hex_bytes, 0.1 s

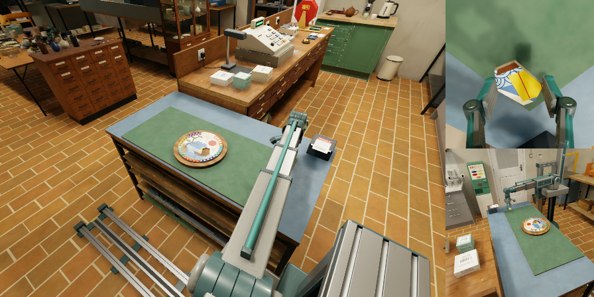R 325 739 744, 0 100 0, -21 0 98, 55. Base. Camera 1601, 0 68 74, 100 0 0

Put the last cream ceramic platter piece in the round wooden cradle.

9148747F67FF7FE7AA7B7800800800
